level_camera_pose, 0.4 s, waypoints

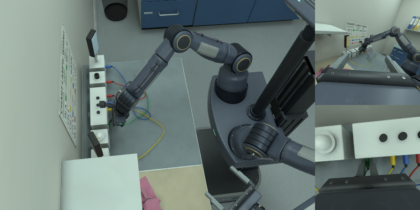R -158 1306 634, -38 92 -5, -13 0 99, 12. L 251 1014 282, -68 7 73, 72 -12 68, 110. Base. Camera 1348, 4 87 49, 100 -4 0
R460826409462592495487500599012 L563754321432507573572488568110 B500500500

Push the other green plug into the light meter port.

R461826409462593495488500599032
